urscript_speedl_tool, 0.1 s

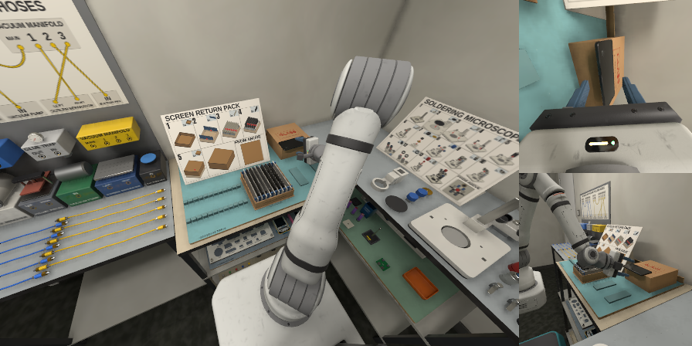R 188 512 666, -36 40 84, -15 -92 37, 62. Base. Head -23 46. Camera 612, 0 72 69, 100 0 0

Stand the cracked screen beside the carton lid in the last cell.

speedl(in_tool([0.000, -0.007, 0.000, -0.60, -0.01, -0.02]), a=5)
rq_move(125)
set_base([0.000, 0.000, 0.00])
set_head([0.00, 0.00])
